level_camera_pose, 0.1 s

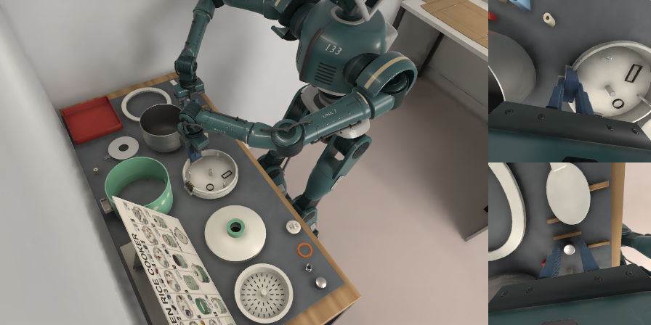R -166 1020 1050, 0 100 0, 85 0 52, 34. L -126 976 788, -3 99 12, 66 11 -74, 21. Base. Camera 1046, 4 79 61, 100 -5 0
R458755513500600500585500552034 L468744447497599512566511426021 B500500500

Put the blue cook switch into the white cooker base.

L468744448499600504566503425000
